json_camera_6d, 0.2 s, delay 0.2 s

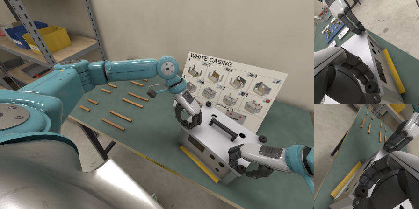R 254 191 419, 1 69 72, -71 -50 49, 27, tips 15 25 124, 24 68 125, 7 68 125. L 107 68 535, -1 69 73, -82 -42 38, 27, tips 15 -25 124, 24 -68 125, 6 -68 125. Base. Head 39 47. Camera 1441, 0 -69 -73
{"right": {"position": [0.254, 0.191, 0.419], "rotation": [-0.702, 0.522, -0.485, -0.712, -0.503, 0.490], "gripper": 0.027, "thumb": [0.015, 0.025, 0.124], "index": [0.024, 0.068, 0.125], "middle": [0.007, 0.068, 0.125]}, "left": {"position": [0.107, 0.068, 0.535], "rotation": [-0.567, 0.596, -0.569, -0.824, -0.419, 0.382], "gripper": 0.027, "thumb": [0.015, -0.025, 0.124], "index": [0.024, -0.068, 0.125], "middle": [0.006, -0.068, 0.125]}, "base": [0.000, 0.000, 0.000], "head": [0.677, 0.812]}

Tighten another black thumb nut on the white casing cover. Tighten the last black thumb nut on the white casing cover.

{"right": {"position": [0.254, 0.191, 0.418], "rotation": [0.038, 0.726, -0.687, -0.999, 0.031, -0.023], "gripper": 0.027, "thumb": [0.015, 0.025, 0.124], "index": [0.024, 0.068, 0.125], "middle": [0.007, 0.068, 0.125]}, "left": {"position": [0.107, 0.068, 0.535], "rotation": [0.207, 0.712, -0.671, -0.978, 0.148, -0.144], "gripper": 0.027, "thumb": [0.015, -0.025, 0.124], "index": [0.024, -0.068, 0.125], "middle": [0.006, -0.068, 0.125]}, "base": [0.000, 0.000, 0.000], "head": [0.676, 0.812]}
